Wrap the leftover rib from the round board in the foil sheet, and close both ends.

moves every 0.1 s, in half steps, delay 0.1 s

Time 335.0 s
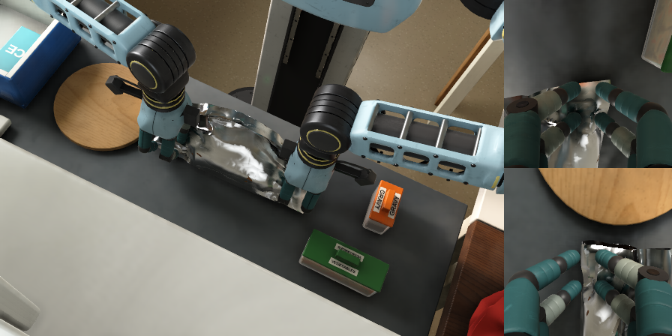C564 R487700356501600500536500593014t519484631i519515631m481515631r481485631e431645407 L543701335500600499464499407014t518515631i519485631m481485631r481515631e613625315

hold
Lm500499500
Lm500499500
hold
R502500504m500501500 L500502504
R505504509 L501506508
R508508515 L501510510
R510512519 L499512512
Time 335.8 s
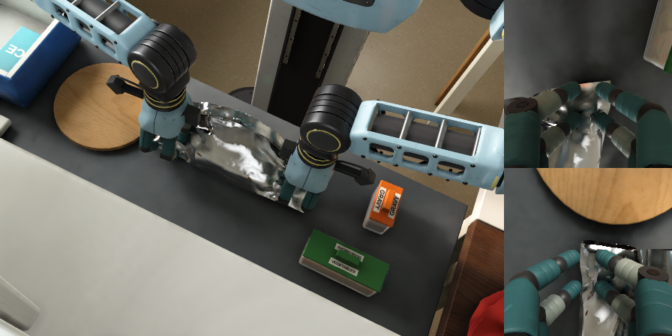C564 R488700357501600500536499593014t519484631i519515631m481515631r481485631e431646407 L543702336500600499464499407014t518515631i519485631m481485631r481515631e612625315

R512514519 L499516512
R512518519 L500518514
R512518519m500502501 L502520514
R510518517 L503520510m500499500
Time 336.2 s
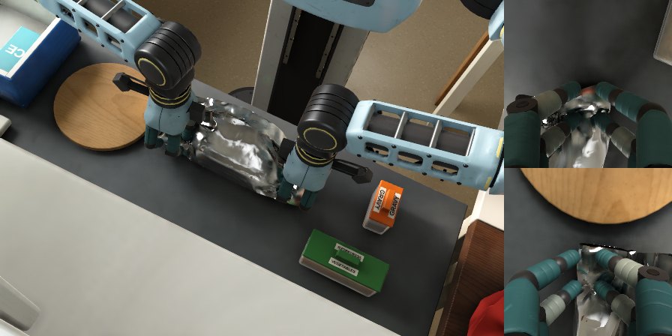C564 R489703359501600500536500593014t519484631i519515631m481514630r481485631e431647407 L542704337500600499464499407014t518515631i519485631m481486631r481515631e611626314

R508516513 L503516508
hold
Rm500504502
Rm500506502 L502504502m500498501
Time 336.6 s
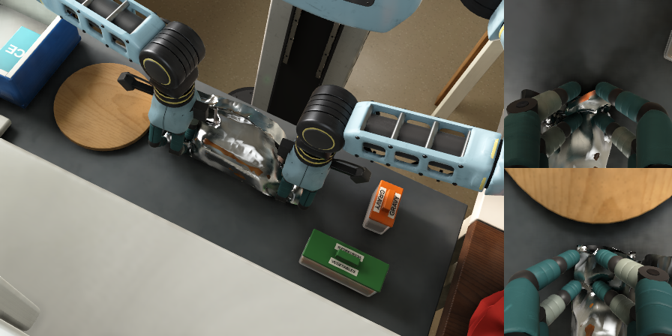C564 R491705361501600500536499593014t519484631i519515631m481512630r481485631e431648408 L542706339499600499464499407014t518515631i519485631m481486631r481515631e611627314

Lm500497501r500500501
Rm500507502
hold
Rm500507503 Lm500497501
R500494502m500507503 L502492500
R500484502 L500482500m500497501
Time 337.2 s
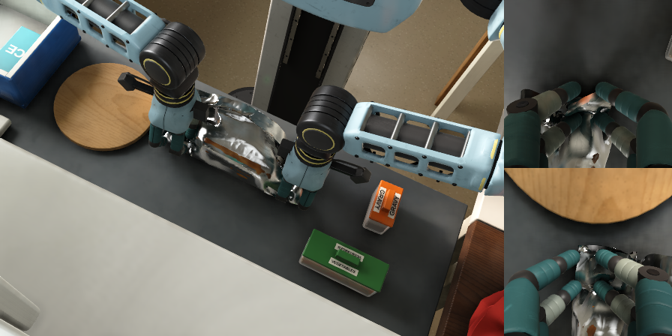C564 R491705361501600500536499593014t519484631i519515631m481514630r481485631e432648408 L542707339499600499464499407014t518515631i519485631m481486631r481515631e611628314

R500474502m500506502 L500472498m500497501
R502466502 L500464500m500499500
R502462502m500498499 L500460500m500501500r500500499
R500462502m500496498e499492494 L500458500e504476502
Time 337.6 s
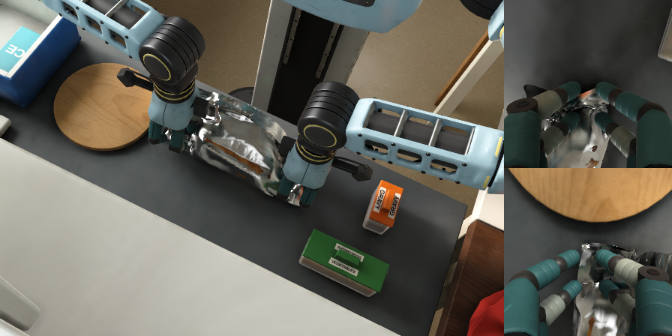C564 R491702361501600500536500593014t519484631i519515631m481520633r481485631e431647408 L542703338500600499464499407014t518515631i519485631m481483631r481515632e611626314

R500462502m500496498e495484493 L500462502
R500466502m500497499 L500466502m500501500
R500474502 L500476502
hold
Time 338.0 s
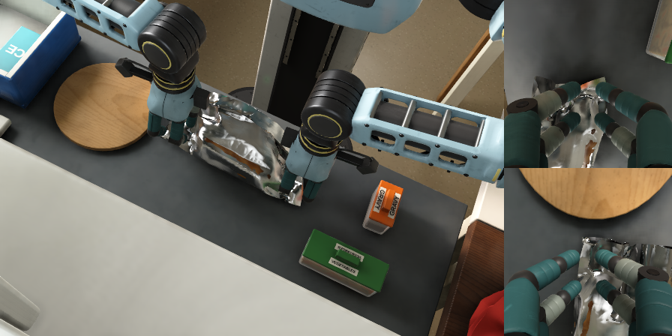C564 R491695361501600500536500593014t519484631i519515631m481516631r481485631e430644407 L542696338499600499464499407014t518515631i519485631m481484631r481515631e612622315

hold
L500498502
hold
hold
R502488500t500491500i500510500m500510500r500490500 L502486504t500510500i500490500m500490500r500510500
